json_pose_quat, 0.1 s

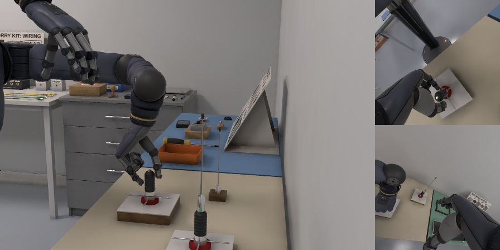R 509 -61 348, 0 0 -100, 100 0 0, 96, tips 15 -12 123, 21 106 124, 4 106 125, -13 107 122, -28 104 102. L 558 136 90, 41 11 -91, 88 23 42, 20, tips 17 -21 125, 15 -68 125, 7 -45 63, -10 -43 56, -22 -41 51. Camera 1081 -710 450, -43 87 -23, 89 45 1
{"right": {"position": [0.509, -0.061, 0.348], "rotation": [0.001, -0.708, -0.707, 0.000], "gripper": 0.096, "thumb": [0.015, -0.012, 0.123], "index": [0.021, 0.106, 0.124], "middle": [0.004, 0.106, 0.125], "ring": [-0.013, 0.107, 0.122], "little": [-0.028, 0.104, 0.102]}, "left": {"position": [0.558, 0.136, 0.090], "rotation": [0.131, 0.597, 0.772, 0.174], "gripper": 0.020, "thumb": [0.017, -0.021, 0.125], "index": [0.015, -0.068, 0.125], "middle": [0.007, -0.045, 0.063], "ring": [-0.010, -0.043, 0.056], "little": [-0.022, -0.041, 0.051]}}

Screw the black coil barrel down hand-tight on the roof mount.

{"right": {"position": [0.509, -0.061, 0.349]}, "left": {"position": [0.559, 0.134, 0.091], "rotation": [0.091, 0.395, 0.892, 0.198], "gripper": 0.021, "thumb": [0.016, -0.021, 0.124], "index": [0.015, -0.071, 0.125], "middle": [0.006, -0.045, 0.070], "ring": [-0.010, -0.041, 0.063], "little": [-0.021, -0.039, 0.057]}}
